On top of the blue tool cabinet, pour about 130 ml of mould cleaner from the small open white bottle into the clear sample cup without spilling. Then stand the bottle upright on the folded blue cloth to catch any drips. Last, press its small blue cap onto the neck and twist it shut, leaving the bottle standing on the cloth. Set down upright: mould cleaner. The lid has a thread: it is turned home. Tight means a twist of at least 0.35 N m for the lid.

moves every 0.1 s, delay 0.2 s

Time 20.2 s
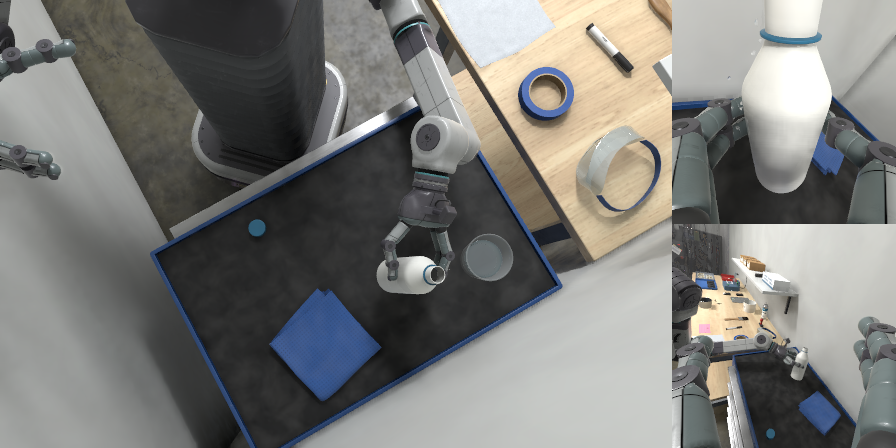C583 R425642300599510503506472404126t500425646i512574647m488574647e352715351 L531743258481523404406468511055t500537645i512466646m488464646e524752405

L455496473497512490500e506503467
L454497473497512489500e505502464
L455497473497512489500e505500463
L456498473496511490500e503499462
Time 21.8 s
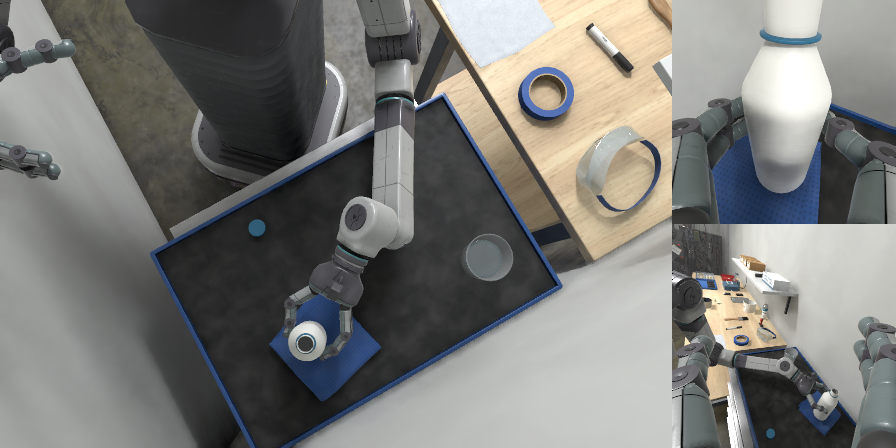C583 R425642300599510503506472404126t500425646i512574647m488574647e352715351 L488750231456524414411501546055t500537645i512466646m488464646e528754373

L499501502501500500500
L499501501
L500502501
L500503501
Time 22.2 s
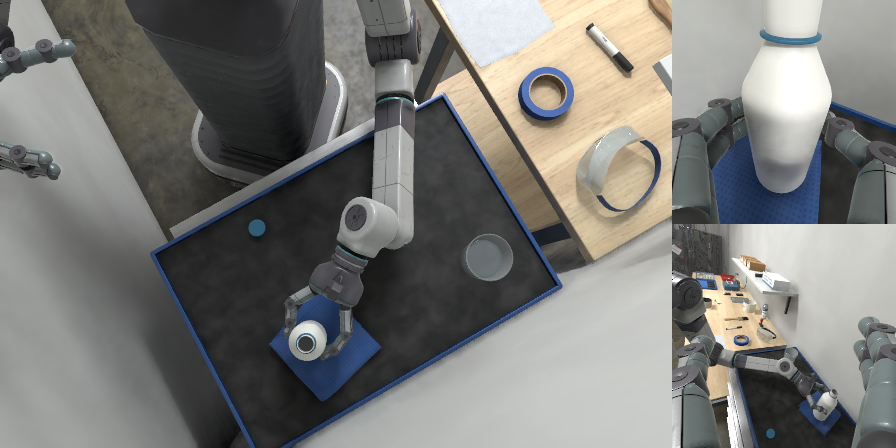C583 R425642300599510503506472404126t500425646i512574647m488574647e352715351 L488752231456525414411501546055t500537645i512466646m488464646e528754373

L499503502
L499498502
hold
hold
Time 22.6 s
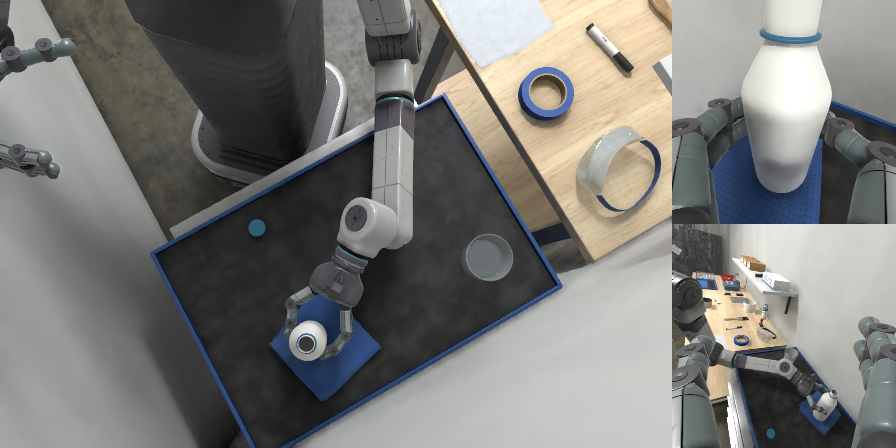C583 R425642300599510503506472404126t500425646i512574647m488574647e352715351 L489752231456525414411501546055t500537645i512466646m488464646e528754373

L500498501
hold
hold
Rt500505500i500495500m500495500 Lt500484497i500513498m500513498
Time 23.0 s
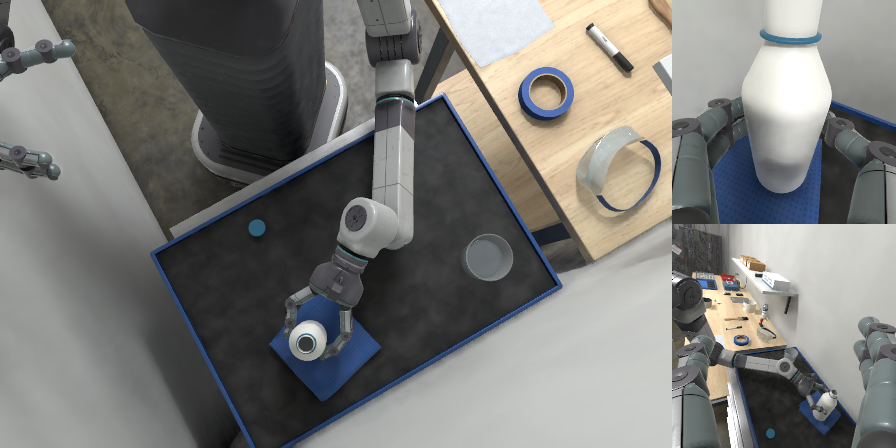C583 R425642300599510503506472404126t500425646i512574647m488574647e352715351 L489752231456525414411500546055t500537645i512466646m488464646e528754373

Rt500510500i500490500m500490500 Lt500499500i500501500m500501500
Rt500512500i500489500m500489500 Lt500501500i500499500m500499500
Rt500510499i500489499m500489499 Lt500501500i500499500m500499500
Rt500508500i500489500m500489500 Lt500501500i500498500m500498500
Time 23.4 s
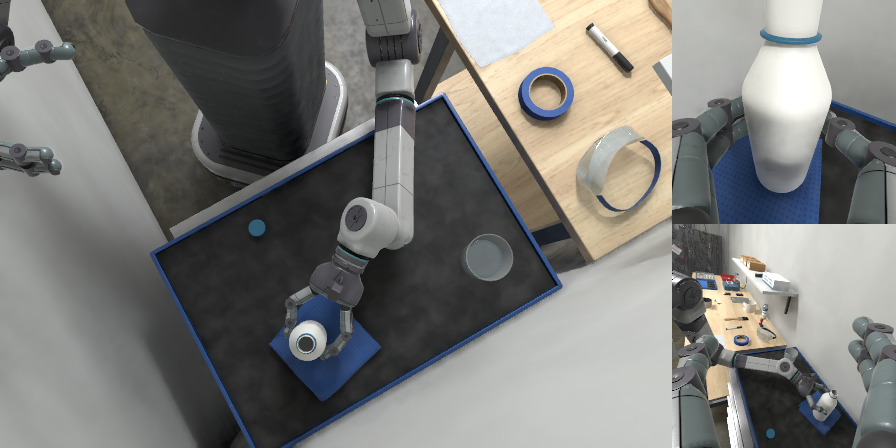C583 R425642300599510503506472404118t500432646i512566647m488566647e352715351 L489752231456525414411500546058t500538645i512465647m488463647e528753373

Rt500506500i500490500m500490500 Lt500502500i500498500m500498500
Rt500505500i500495500m500495500 Lt500508500i500490500m500492500
Rt500506500i500497500m500497500 Lt500514500i500486500m500487500
Rt500501501i500495500m500495500 Lt500512500i500487500m500488500
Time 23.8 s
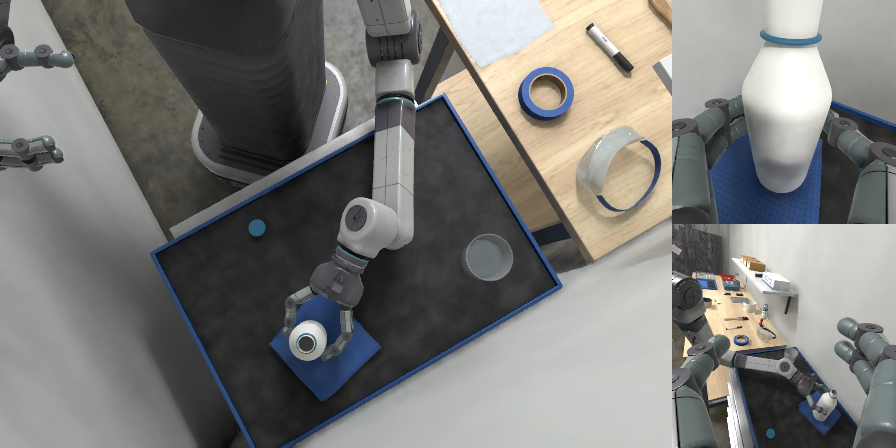C583 R425642300599510503506472404095t500442646i512554647m488554647e352715351 L489752231456525414411500546062t500541645i512463647m488461647e528753373

Rt500497500i500499500m500499500 Lt500507500
Rt500502500
Rt500509500i500494500m500494500
Rt500502500i500501500m500501500
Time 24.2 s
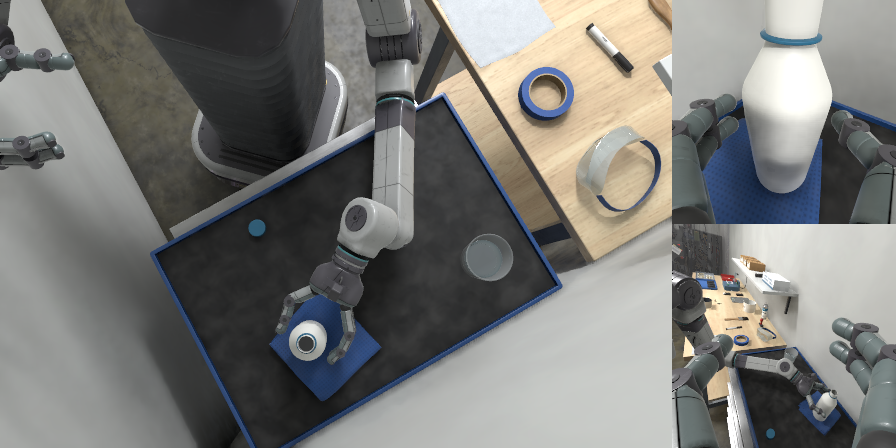C583 R425642300599510503506472404091t500443646i512551647m488551647e352715351 L489752231456525414411500546087t500553645i512449647m488449647e528753373

Rt500501500
Rt500498499 L499493502500499500500
L499482502501498501500
L500470503503497501500
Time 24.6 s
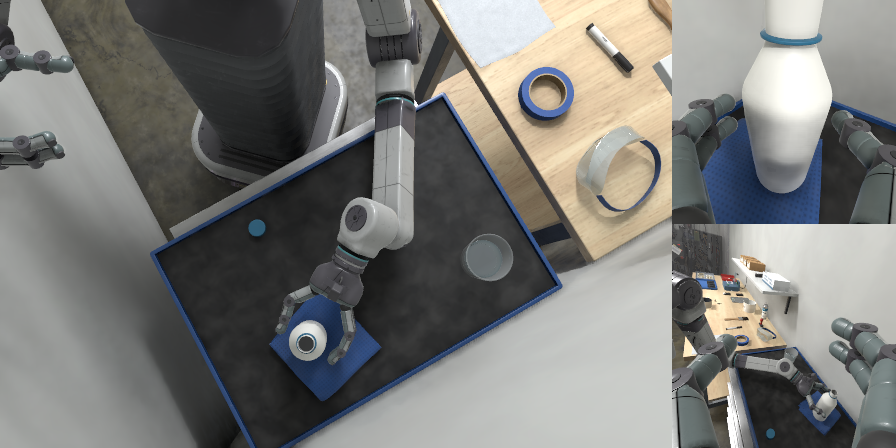C583 R425642300599510503506472404087t500447646i512551647m488551647e352715351 L489752231456525414411500546087t500553645i512449647m488448647e528753373

L500458504505495502500e487502490
L501451505506494502500e482502485
L501449505506494502500e484499480
L499454508508493503500e484498479
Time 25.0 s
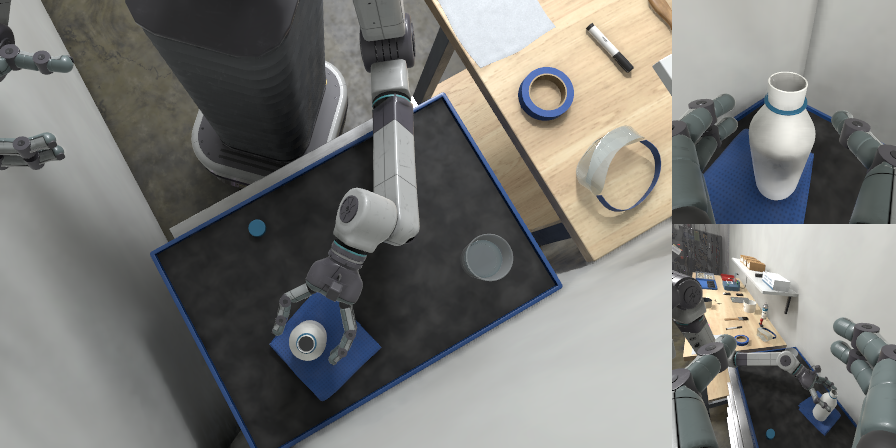C583 R425642300599510503506472404088t500447645i512552647m488552647e352715351 L489738232461529413408496540087t500553645i512449647m488448647e525754372

L495465513510490503500e479499482
L491482517512488504500
L488493520512488505500
L488498520511489504500e497499496
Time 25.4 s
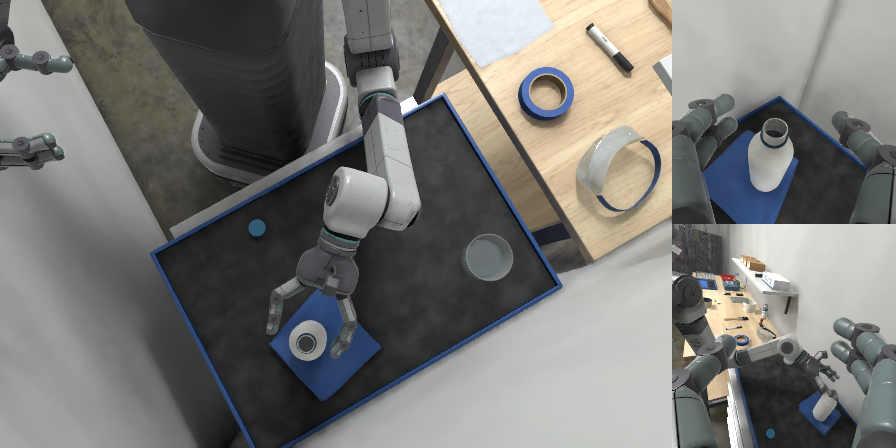C583 R425642300599510503506472404088t500447645i512552647m488552647e352715351 L488722236470539413404487527088t500553645i512449647m488448647e517754364

L489501518511489504500e543491487
L490503517511490504500e570481478
L490505518511490504500e567473472
L489504520512489505500e546472470
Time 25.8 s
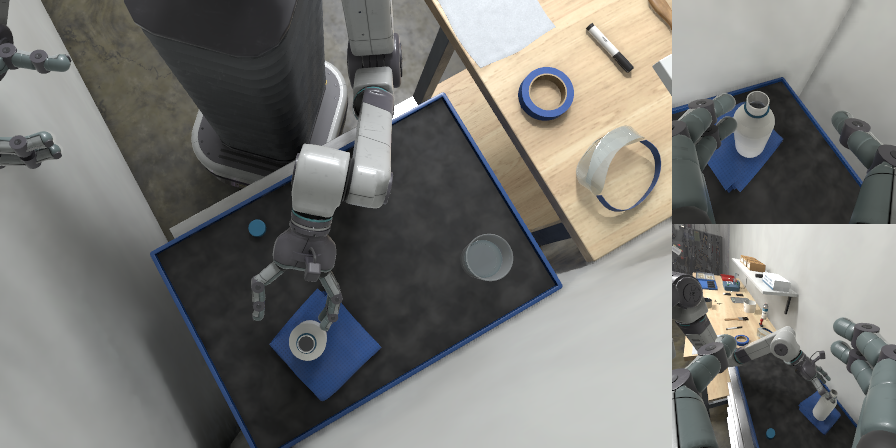C583 R424642300599510503506472404088t500447645i512552647m488552647e352715351 L483722244483551416403478507088t500553645i512449647m488448647e519753361

R500508501501502499500 L488504521513488505500e527476470
R498521501502505499500 L487503521513488505500e510482472
R498535501503509498500 L486503521513488505500e498487475
R500545501503511497500 L486503522513487505500e491491477
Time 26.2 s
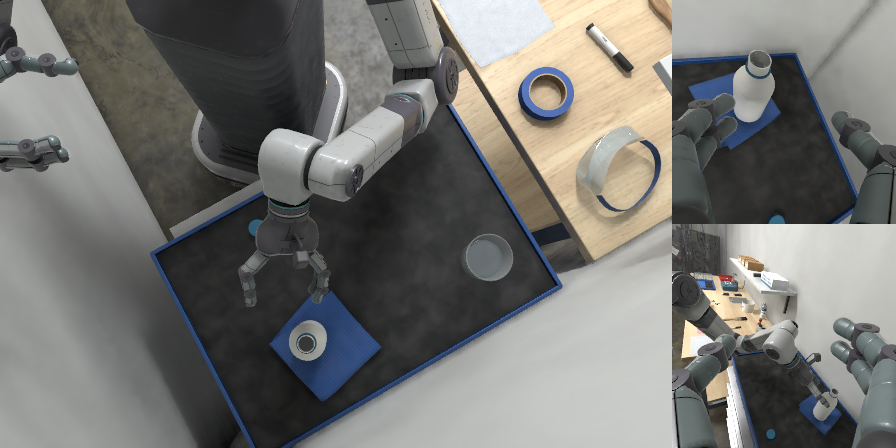C583 R425645300600510501504473404088t500447645i512552647m488552647e352717352 L479725252493565424405472485088t500553645i512449647m488448647e541742350

R502550500503512497500 L487503521513488504500e488493479
R503554499504513498500 L488504521513488504500e486493480
R503552499504513498500 L488503520513488505500e487492481
R502552499504513497500 L487503520512488505500e497484477
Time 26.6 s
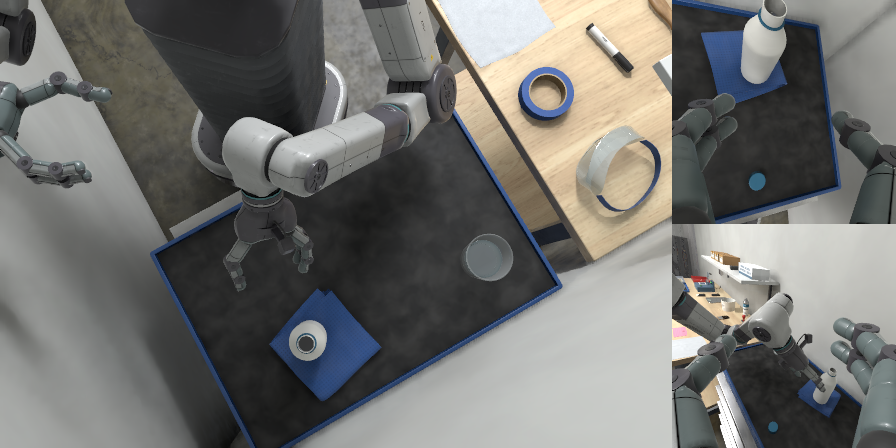C583 R425666299599506484486478403088t500447645i512552647m488552647e352733367 L473727261501578437412471462088t500553645i512449647m488448647e538738340

R502554499505513497500 L487505520512488505500e513468470
R502553499505513498500 L490509518513488505500e519461470
R503552499504513498500 L492513516513487505500e512470479
R503553499504513497500 L492517515513487505500e503484488
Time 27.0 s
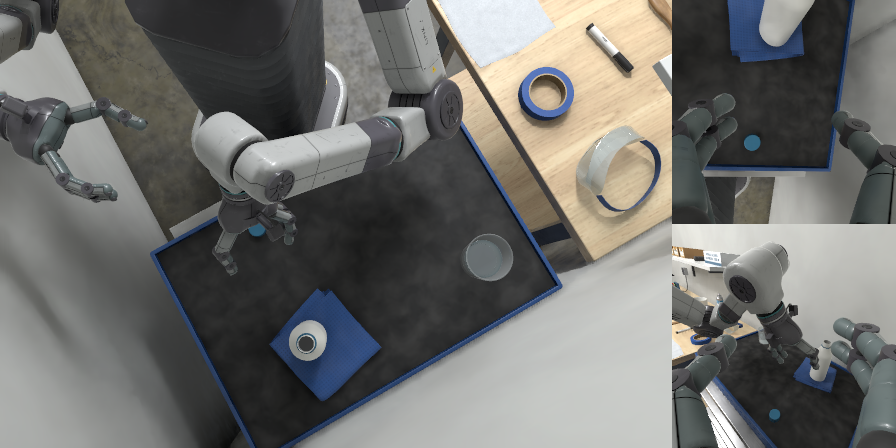C583 R426689297594504466467486407088t500447645i512552647m488552647e355747388 L468730270506588453423473442088t500553645i512449647m488448647e538730330

R503553499504513497500 L492521515513488505500e500492494
R503554499504512497500 L493526513513488505500e501495496
R505552497504512498500 L493528511513488505500e502496498
R507551495504511498500 L493528510513488505500e503497499
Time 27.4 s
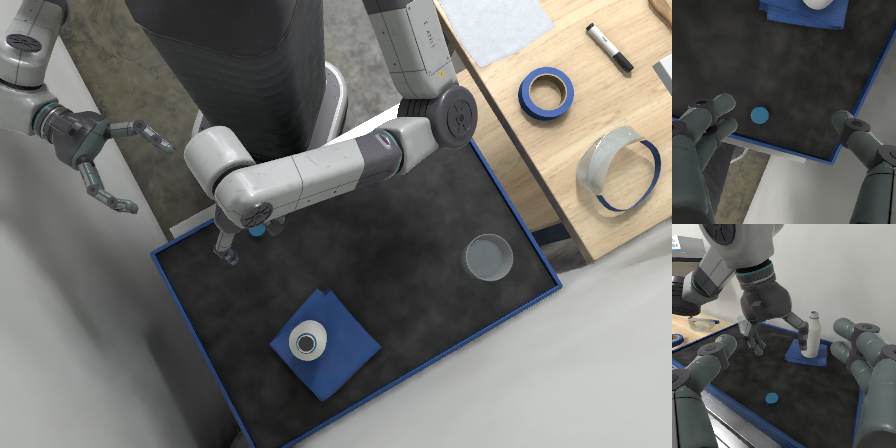C583 R427713296586503449449493414088t500447645i512552647m488552647e362754409 L465739277507596472438482424088t500553645i512449647m488448647e542721324

R511549491503509498500 L494529511512488505500e504496499
R515545488502507499500 L495527510511488505500e505496499
R515534488 L495521508509490504500e504495499
R513522491 L496515506507494503500e502498500
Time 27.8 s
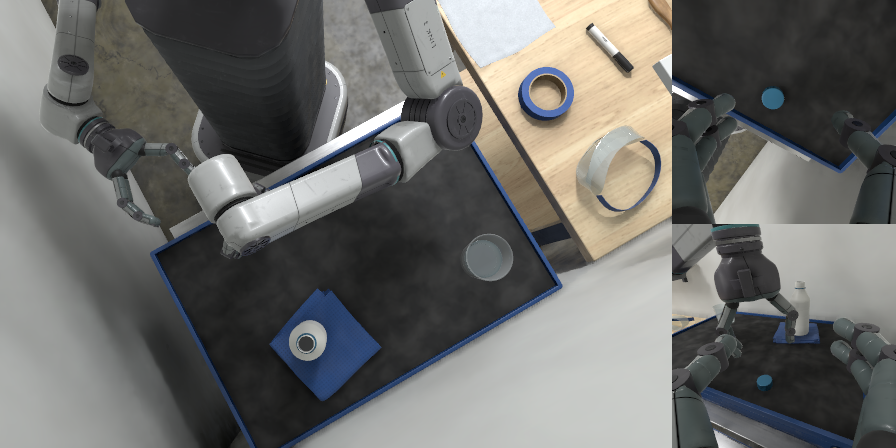C583 R431736292578503437437499422088t500447645i512552647m488552647e371756421 L462753282503600491454493411088t500553645i512449647m488448647e543719323

R507511495 L498509505504497502500
R502503499
L499498502
L499498501500500500500
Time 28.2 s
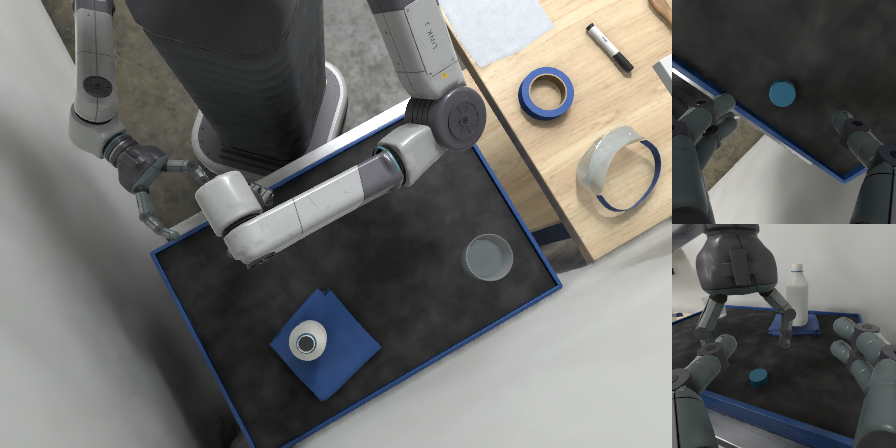C583 R436745288576503435435500424088t500447645i512552647m488552647e376757420 L461759284500600500462500407088t500553645i512449647m488448647e544718323

hold
hold
hold
R499498502
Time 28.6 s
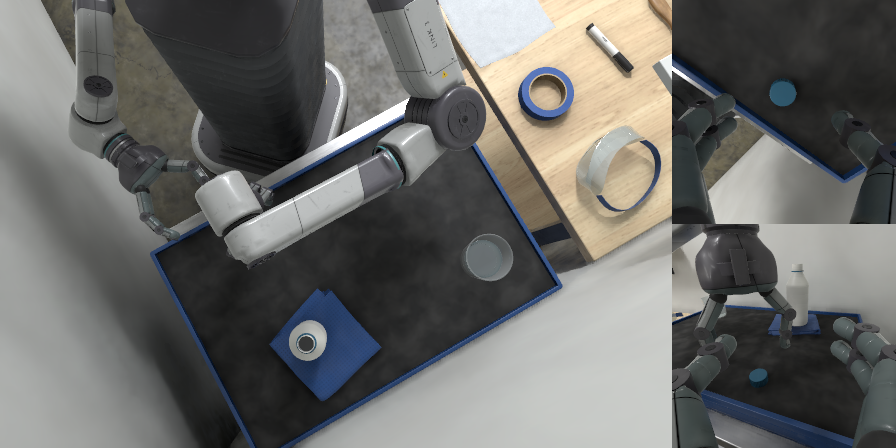C583 R436745288576503435435499424088t500447645i512552647m488552647e376757420 L461759284500600500462500407088t500553645i512449647m488448647e544719323

R498497502
hold
L499499501
hold
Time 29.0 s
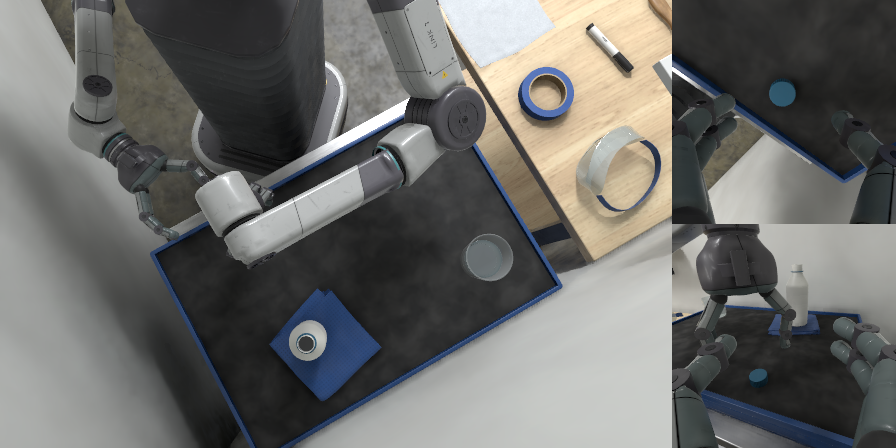C583 R436744288576503435435499424088t500447645i512552647m488552647e376757420 L461759284500600500462500407088t500553645i512449647m488448647e544719323

hold
L499508502t500493500i500504500m500505500
L499518502t500488500i500510500m500510500
L500525501t500487500i500512500m500512500
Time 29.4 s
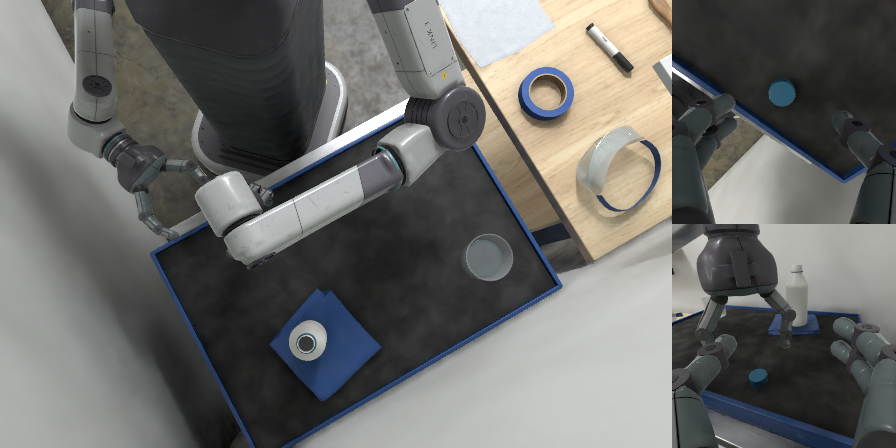C583 R436744288576503435435499424088t500447645i512552647m488552647e376757420 L461759283500600500462500407087t500553645i512449647m488448647e544719323

L500527501i500512500m500512500
L500523501i500510500m500505500
L499516501t500497500i500505500m500505500
L499508502t500496500i500504500m500505500
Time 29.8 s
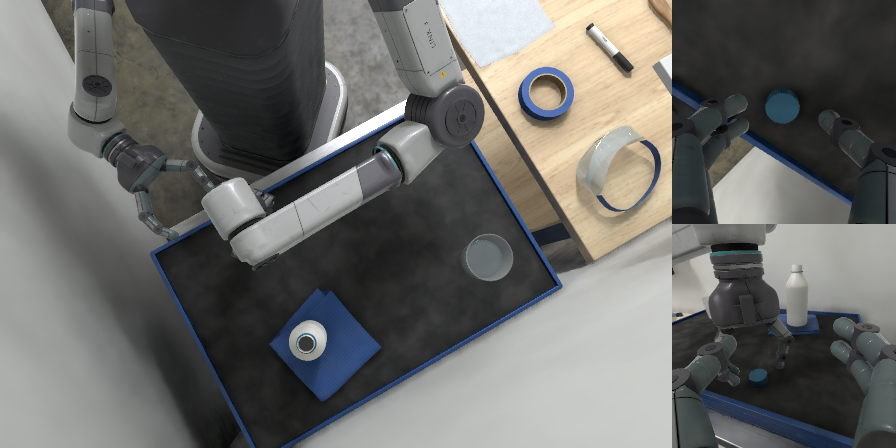C583 R436744288576504435435499424088t500447645i512552647m488552647e376757420 L461771284500600500462500407062t500540645i512461647m488461647e544721325

Lt500499500i500501500m500501500
Lt500493499i500507499m500506499
Lt500485497i500513498m500512498
Lt500483497i500514498m500513498
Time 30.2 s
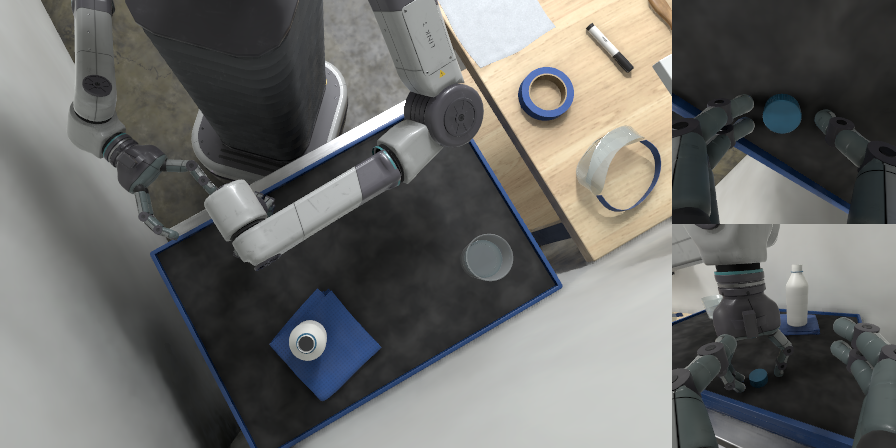C583 R436744288576503435435499424088t500447645i512552647m488552647e376757420 L461774284500600500462500407056t500537645i512465647m488464647e544722326

Lt500478494i500518496m500518496
Lt500503502i500499501m500499501
Lm500500502
Lt500498501i500504500m500500501
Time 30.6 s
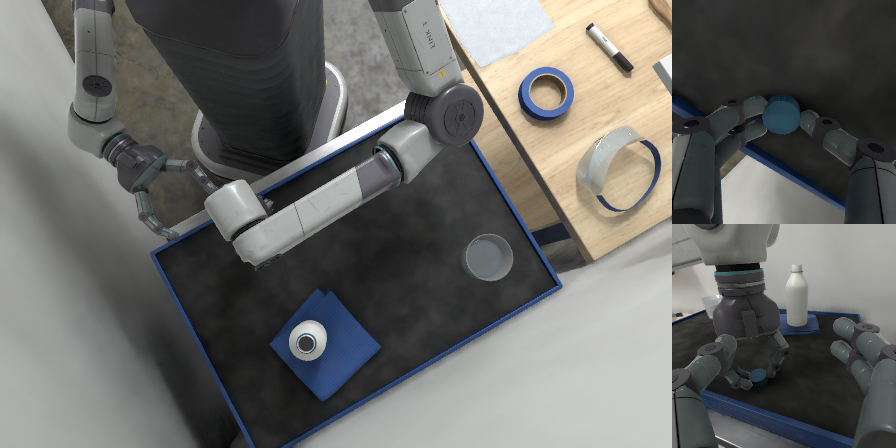C583 R436744288576503435435500424088t500447645i512552647m488552647e376757420 L461774284500600500462500407026t500521642i512477645m488479644e544722326

Lt500484495i500512497m500511497
Lt500473490i500520494m500518494
Lt500502501i500499501m500498501
Lt500494499i500508499m500504500
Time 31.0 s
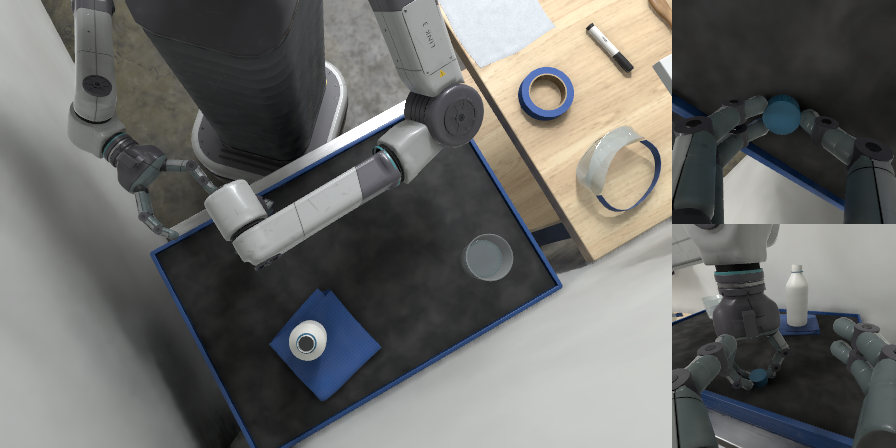C583 R436744288576503435435499424088t500447645i512552647m488552647e376757420 L461774284500600500462500407026t500521644i512478646m488479645e544722326

Lt500485494i500516495m500512497
Lt500480492i500518494m500515495
Lt500479492i500518494m500515495
Lt500479492i500518494
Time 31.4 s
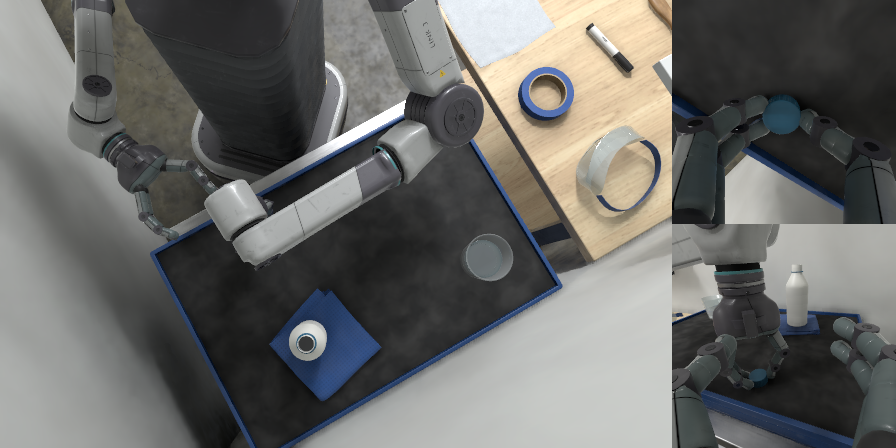C583 R436744288576503435435499424088t500447645i512552647m488552647e376757420 L461774284500600500462500407025t500521644i512478646m488480645e544722326

Lt500484494i500515495m500511497
L500497501500499500500
L500487501500496500500
L500475500500493500500
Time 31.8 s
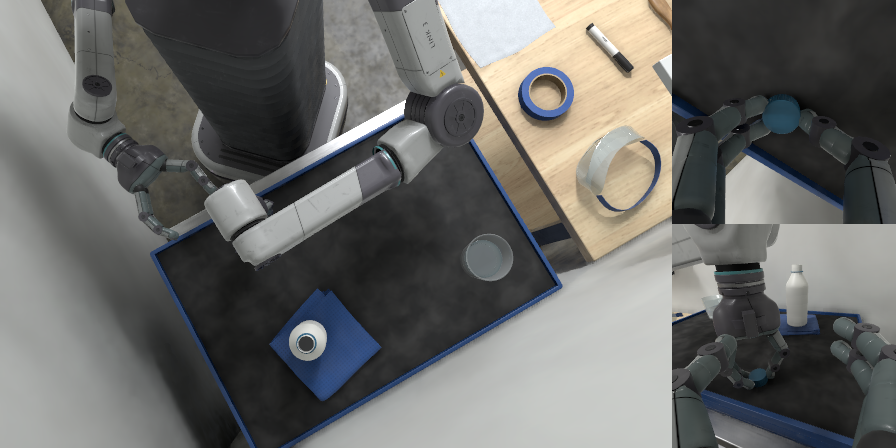C583 R436744288576503435435499424088t500447645i512552647m488552647e376757420 L461774284500600500462500407024t500520644i512478646m488481646e544722326

L501467498500488500500
L502465496500485500500
L504467492500483500500e500487490
L506471489500481499500e503479486
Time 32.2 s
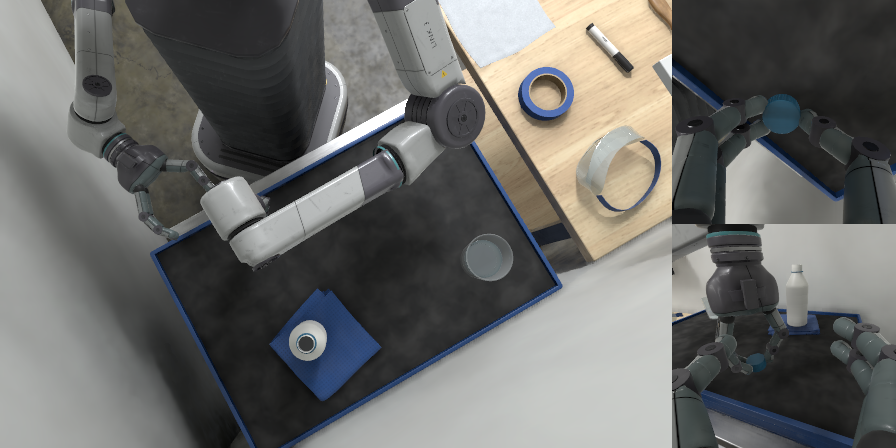C583 R436744288576503435435499424088t500447645i512552647m488552647e376757420 L462763283500600500476500403024t500520644i512478646m488481646e544720325

L507473488500481499500e505474486
L507474488500481500500e505474487
L506474489500482500500e504478490
L506474489501482500500e503480491
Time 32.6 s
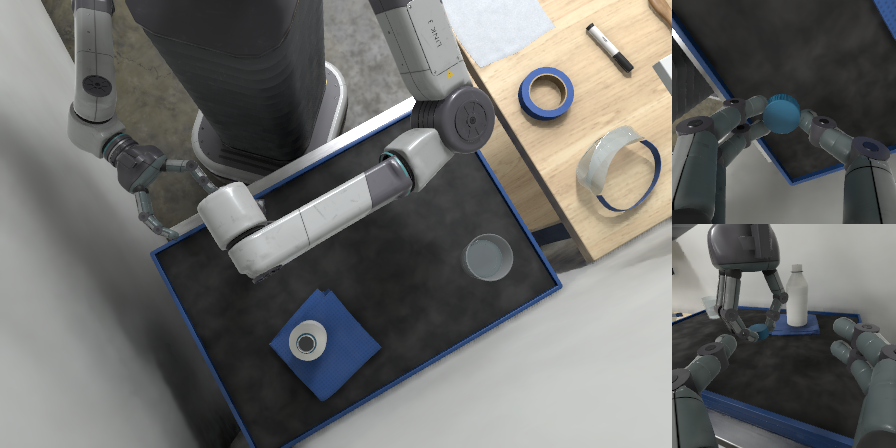C583 R436744288576503435435500424088t500447645i512552647m488552647e376757420 L464751277500600500503500400024t500520644i512478646m488481646e546712320

L506473489500482500500e502482492
L506474488500481500500e503480492
L506475488500482500500e501480492
L506473488500482500500e501479493
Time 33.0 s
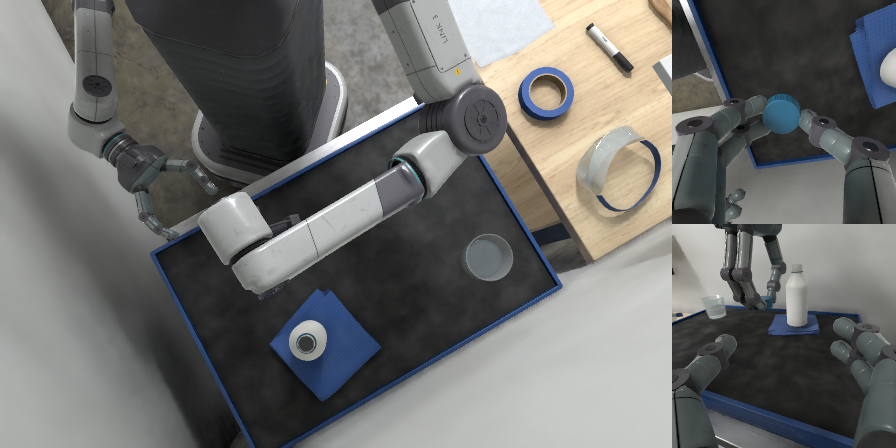C583 R436744288576503435435499424088t500447645i512552647m488552647e376757420 L467740272500600500531500405024t500520644i512478646m488481646e547703316

L506474489500482500500e502479494
L506474489500482500500e501478494
L506475489500482500500e499481494
L506476489500483500500e500480495
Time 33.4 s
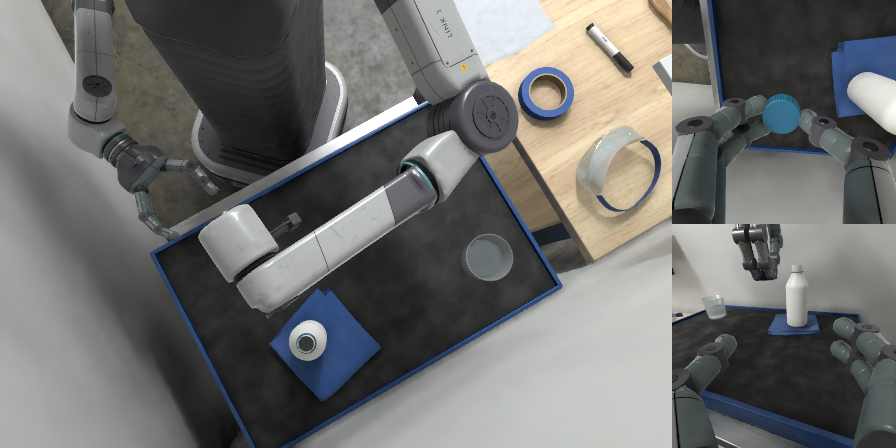C583 R436744288576503435435499424088t500447645i512552647m488552647e376757420 L470729266500600500556500417024t500520644i512478646m488481646e548694313

Re483499496 L503486494500489500500e500487497
Re465495492
Re458493490 L499498501
Re460491488
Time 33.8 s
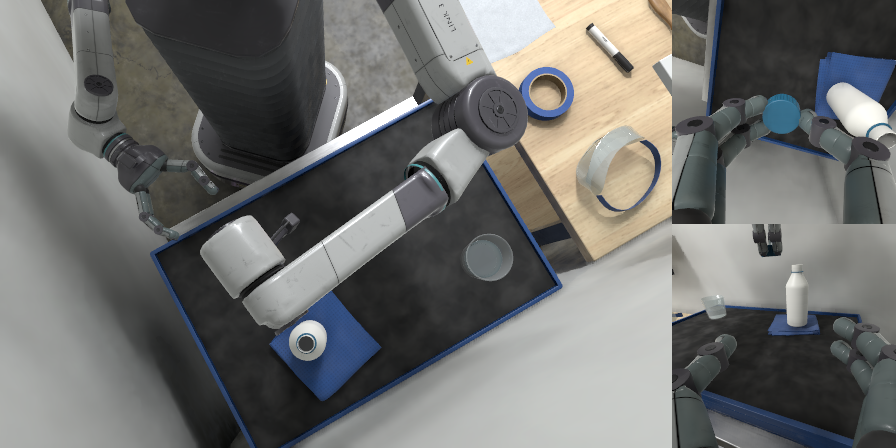C583 R436744288576504435435499424088t500447645i512552647m488552647e373756420 L472722262500600500572500430024t500520644i512478646m488481646e549686311

Re462489487
R500498502e465488486
Re468487486
Re471487486
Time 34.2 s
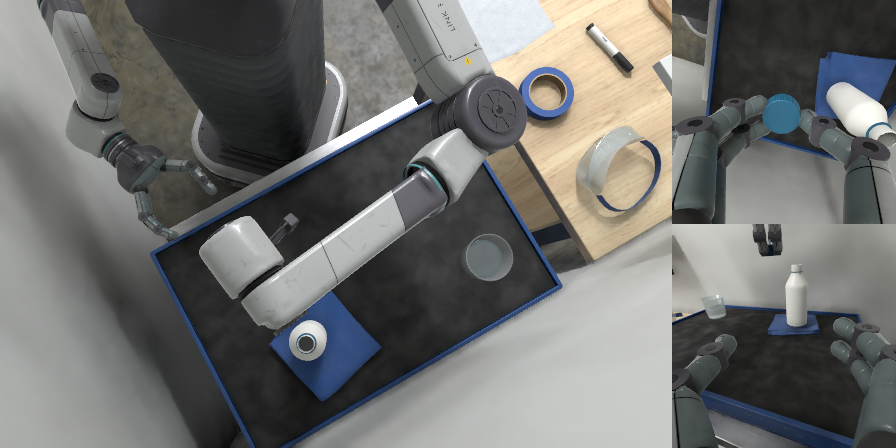C583 R436744288576504435435499424088t500447645i512552647m488552647e356753415 L472722262500600500572500430024t500520644i512478646m488481646e549686311

Re474486486
Re478487487
R500499500e482488487 L500498501500499500500
R506500494e496495485 L502493496500493500500
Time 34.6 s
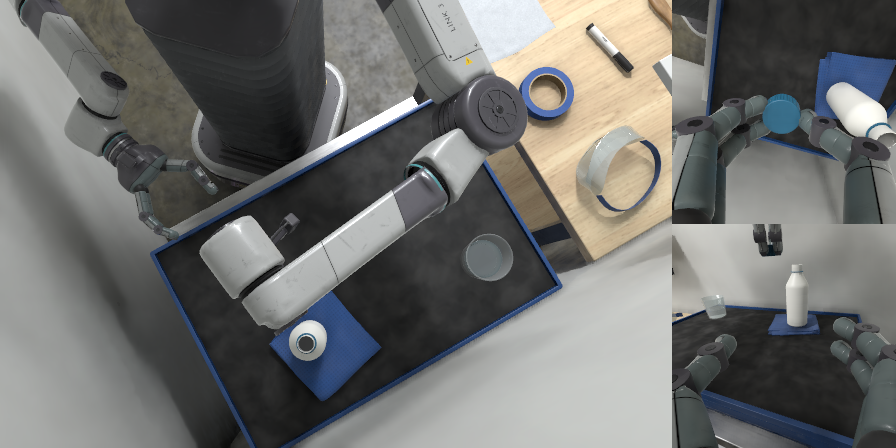C583 R436744288576504435435500424088t500447645i512552647m488552647e343747410 L472722262500600500572500430024t500520644i512478646m488481646e549686311

R513501486e510502481 L506488490500486500500
R521502476e521506474 L508488486499482499500
R526504468e527506467 L509492485500481499500e499488497
R529504464e530503463 L509495485500482500500e499488498
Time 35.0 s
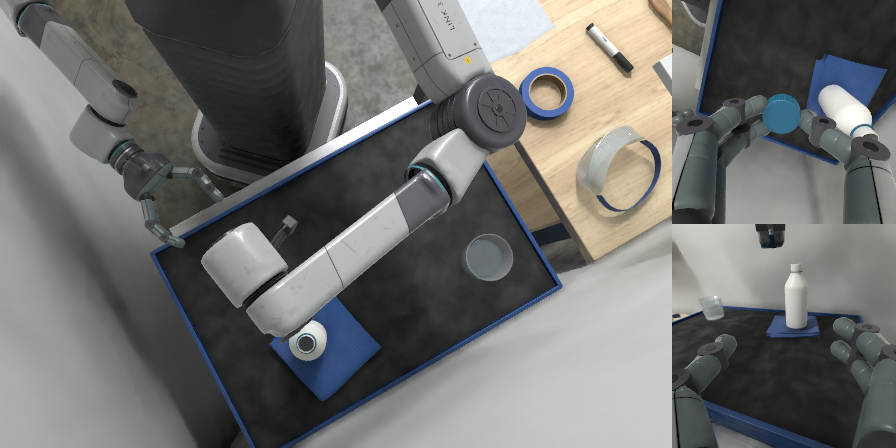C583 R439745283576503435435500424088t500447645i512552647m488552647e341745403 L474719259500600500581500441024t500520644i512478646m488481646e548685311

R531505463e531498461 L509498484499482500500
R531504462e531494459 L508500484499481500500
R530505463501501500500e528489458 L508500485500481500500
R529505464e526485458 L508500485500482500500
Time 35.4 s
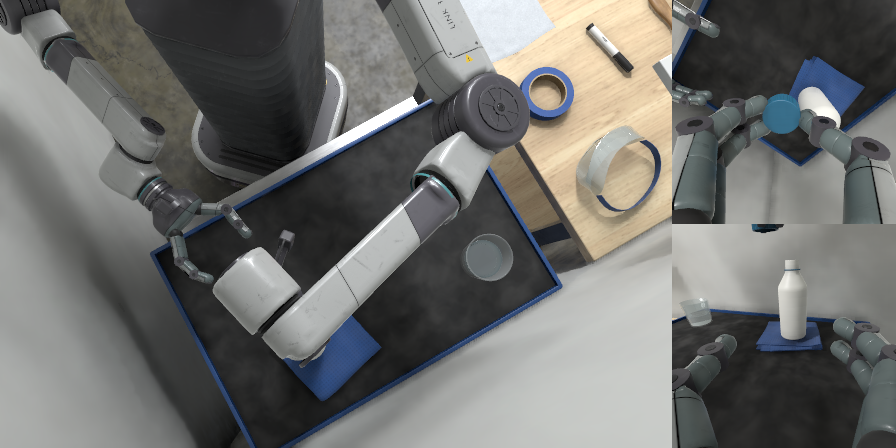C583 R453748267576503436435500424088t500447645i512552647m488552647e353746388 L478718251501600500594499466024t500520644i512478646m488481646e548681310

R530504466e523478456 L508499485499482500500
R531504468500500500500 L508500484499481500500
R530505471e522463453 L509500484499482500500
R530505473e525457454 L509500484500482500500
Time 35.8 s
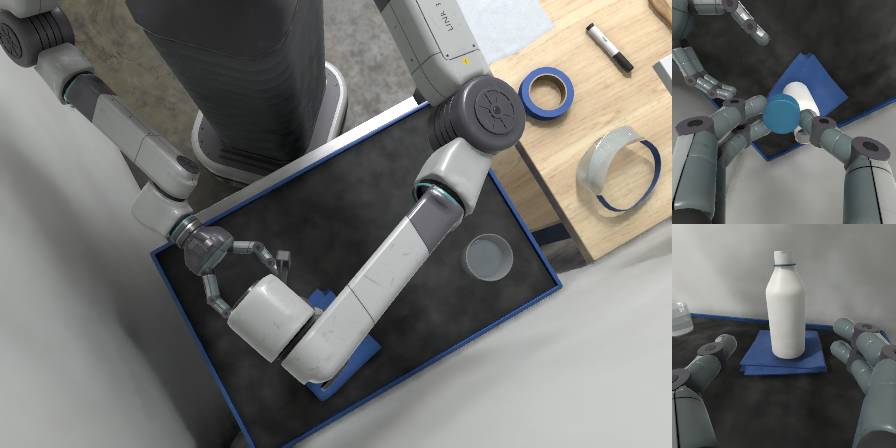C583 R467750251576503435435500424088t500447645i512552647m488552647e364739369 L482719244500600500600500494024t500520644i512478646m488481646e546681309

R528504475e534458460 L508499485500482500500
R524503479 L508500486499482500500
R521500483 L508499486499483500500
R517499487 L506499489500486499500
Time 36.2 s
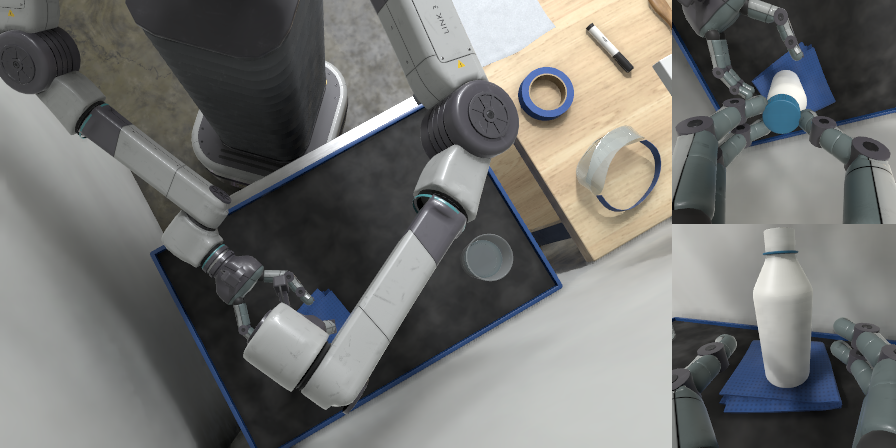C583 R480753238576503435435500424088t500447645i512552647m488552647e375722350 L486720236500600501598500522024t500520644i512478646m488481646e544681308

R513498490 L504499493500490499500
R507497495 L501499498499495500500
hold
hold
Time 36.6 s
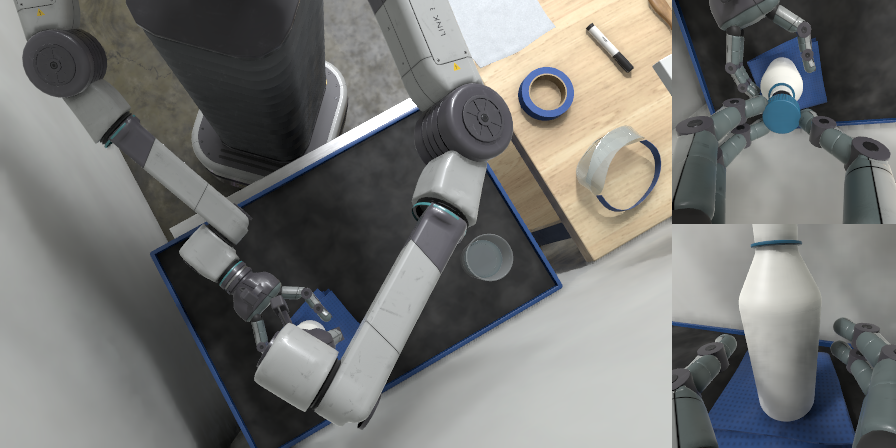C583 R487754232576503435435500424088t500447645i512552647m488552647e392713344 L489720231501600501592499539024t500520644i512478646m488481646e541680306

hold
hold
hold
R499498505 L500499501
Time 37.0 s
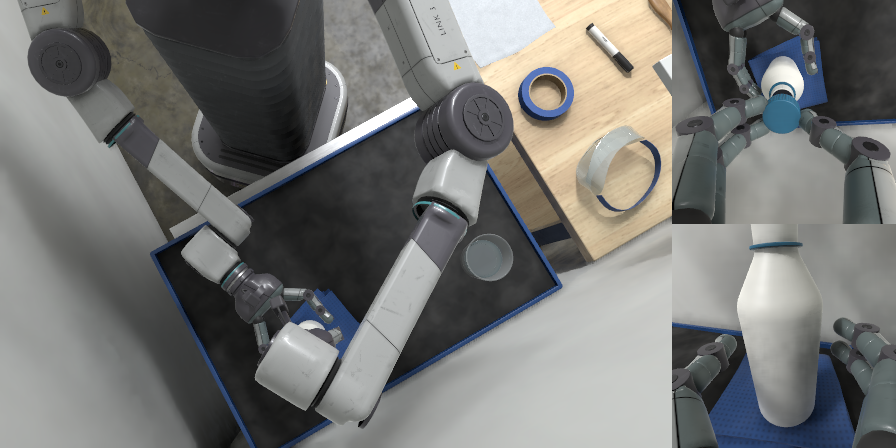C583 R487754231576504435435500424088t500447645i512552647m488552647e394713344 L489720231500600500592500540024t500520644i512478646m488481646e542680307

R499497505
hold
hold
Rt500503500i500499500m500499500
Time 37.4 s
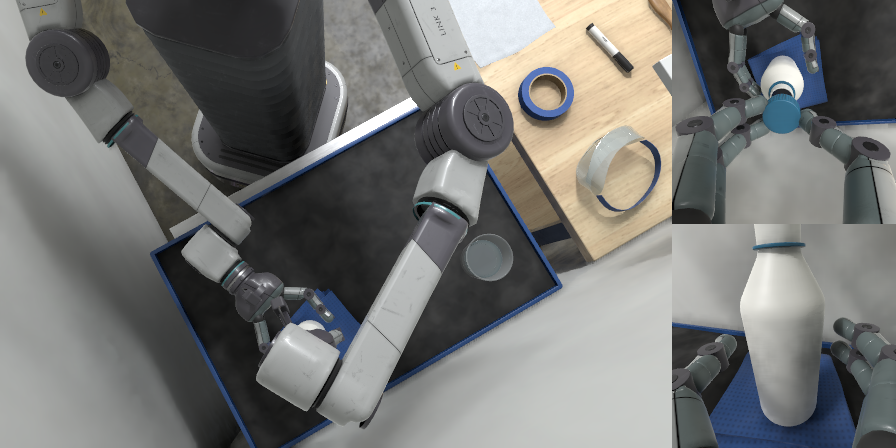C583 R487753232576503435435500424088t500447645i512552647m488552647e393713344 L489720231500600500592500540024t500520644i512478646m488481646e542680307

Rt500507500i500496500m500496500
hold
Rt500504500i500496500m500496500
Rt500501500i500495500m500495500
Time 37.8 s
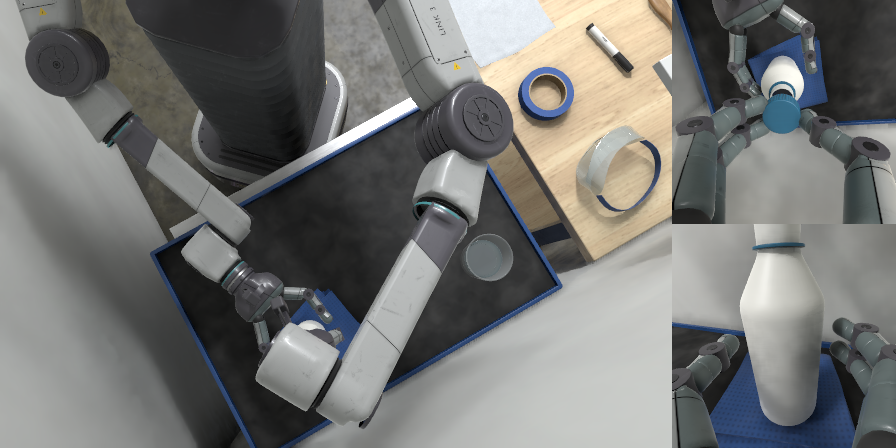C583 R487754232576504435435500424082t500451645i512550647m488550647e393713344 L489720231500600500592500540024t500520644i512478646m488481646e542680307

hold
Rt500501500i500495500m500495500
Rt500502500i500495500m500495500
Ri500495500m500495500
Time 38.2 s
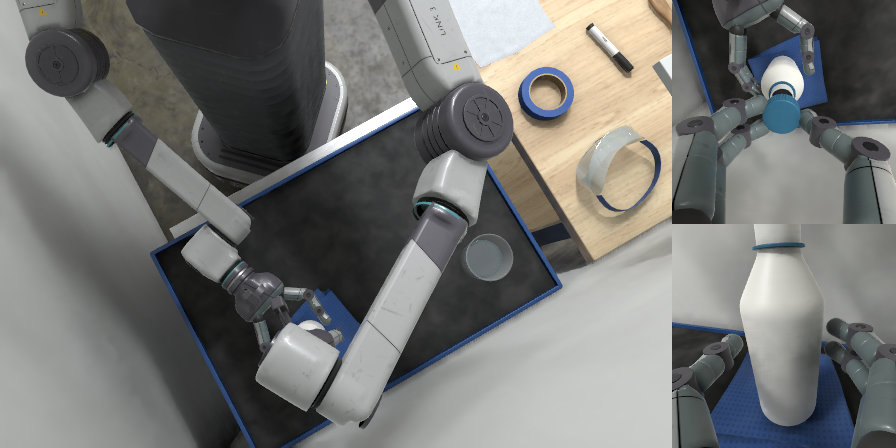C583 R487754232576504435435500424075t500453645i512545647m488545647e393713344 L489720231500600500592500540024t500520644i512478646m488481646e542680307

Rt500503500i500495500m500495500
Rt500505500i500495500m500495500
Rt500505500i500495500m500495500
Rt500505500i500495500m500495500
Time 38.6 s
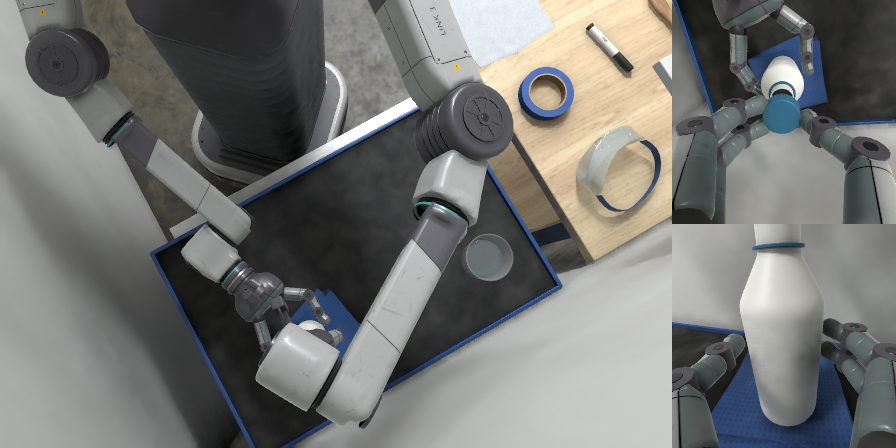C583 R487754232576504435435500424067t500456645i512540647m488540647e393713344 L489720231500600500592500540024t500520644i512478646m488481646e542680307

Rt500505500i500495500m500495500
Rt500505500i500499500m500500499
Rt500507499i500495499m500494499
Rt500518496i500486497m500486497
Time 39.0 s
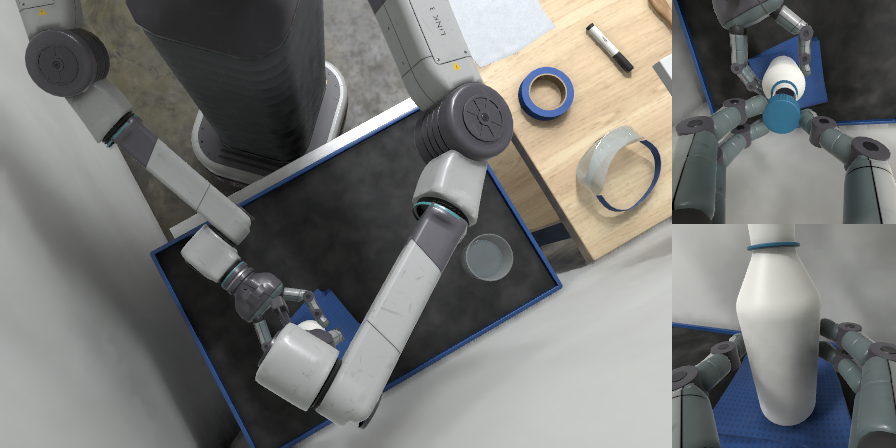C583 R487754232576504435435500424059t500460645i512536647m488537647e393713344 L489720231500600500592500540024t500520644i512478646m488481646e542680307

Rt500527493i500478495m500478495
Rt500527493i500478495m500478495 L499498502
Rt500528493i500476495m500476495
hold
